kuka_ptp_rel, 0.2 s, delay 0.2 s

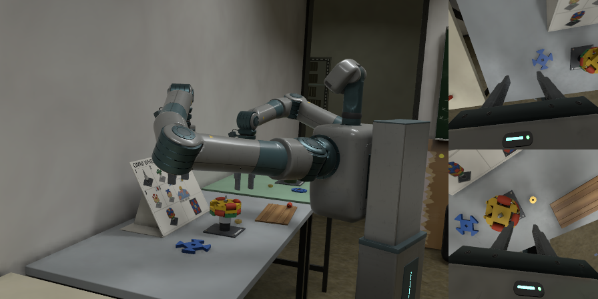R joints 109 11 -98 113 -74 79 -67, 460 48 173, 0 1 -100, -25 -97 -1, 52. L joints 115 80 -87 125 -70 110 -111, 400 444 263, 0 0 -100, 34 -94 0, 75. Torso joints 656. Base. Camera -627 1360 540, 67 -73 -13, -73 -68 4

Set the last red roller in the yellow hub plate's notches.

R: PTP_REL {A1 -0.44, A2 6.34, A3 -1.36, A4 3.03, A5 -1.56, A6 0.26, A7 -7.80}
